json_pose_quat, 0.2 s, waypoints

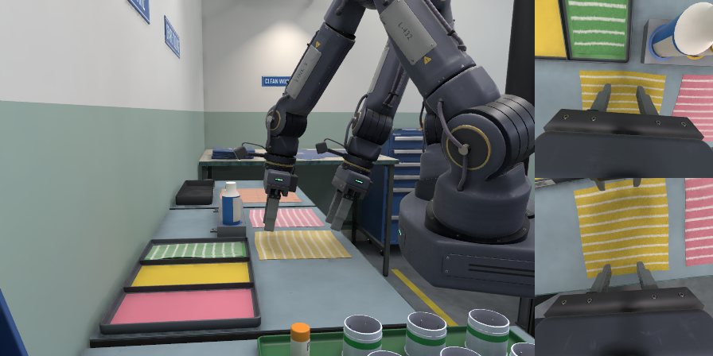R 318 28 52, 32 12 -94, 34 -94 0, 46. L 455 74 52, 15 5 -99, 34 -94 0, 46. Base. Camera 213 890 291, 29 -94 -16, -96 -29 0
{"right": {"position": [0.318, 0.028, 0.052], "rotation": [0.032, -0.970, -0.170, -0.173], "gripper": 0.046}, "left": {"position": [0.455, 0.074, 0.052], "rotation": [0.013, -0.982, -0.173, -0.080], "gripper": 0.046}, "base": [0.000, 0.000, 0.000]}

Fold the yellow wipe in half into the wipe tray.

{"right": {"position": [0.318, 0.027, 0.051], "rotation": [0.031, -0.969, -0.175, -0.173], "gripper": 0.047}, "left": {"position": [0.455, 0.072, 0.048], "rotation": [0.012, -0.981, -0.177, -0.079]}, "base": [0.001, 0.000, 0.000]}
